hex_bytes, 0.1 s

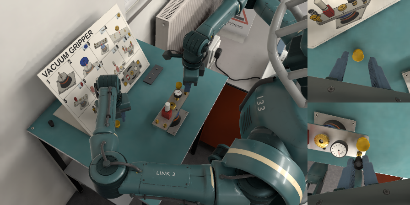R 130 763 595, 0 100 0, 9 0 100, 16. L -129 843 500, 0 100 0, 95 0 32, 40. Base. Camera 892, 1 82 57, 100 -1 0

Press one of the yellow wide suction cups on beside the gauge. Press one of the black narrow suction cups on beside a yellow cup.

806802810800800800EA5800800800800800800A27800800800
